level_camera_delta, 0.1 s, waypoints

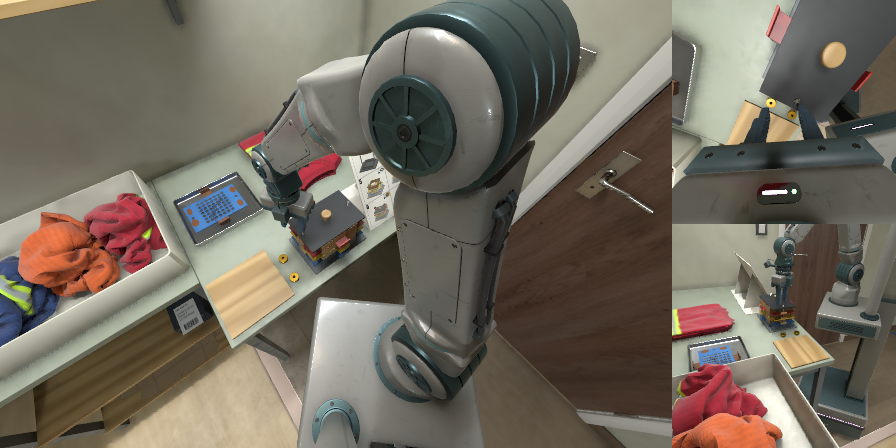R -109 542 346, 0 100 0, 95 0 -31, 41. Base. Head 6 57. Camera 702, 0 84 54, 100 0 0

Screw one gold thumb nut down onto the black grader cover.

R475501486500534500500 B500500500 E497500
